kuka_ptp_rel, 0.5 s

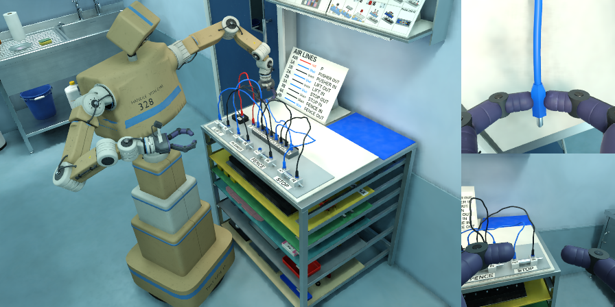R joints 26 54 -7 121 -41 1 164, 476 -202 373, 64 76 -8, 76 -65 0, 40, tips 0 -29 130, 0 28 131. L joints -56 111 12 80 -45 19 143, 288 617 51, 0 0 -100, -74 -67 0, 6, tips 0 12 129, 0 -11 130. Torso joints 586. Base. Camera 1317 -1101 1157, -50 64 -58, 83 55 -10

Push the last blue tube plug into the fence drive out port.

R: PTP_REL {A1 -0.04, A2 0.03, A3 0.02, A4 0.07, A5 0.03, A6 -0.02, A7 0.03}
R: GRIP(40.4)
L: PTP_REL {A1 28.77, A2 -5.18, A3 -7.84, A4 2.78, A5 -16.60, A6 3.30, A7 -7.63}
L: GRIP(0.0)
L: SET_thumb({thumb_x 0.0, thumb_y -4.1, thumb_z -2.9})
L: SET_index({index_x 0.0, index_y 5.2, index_z -3.8})
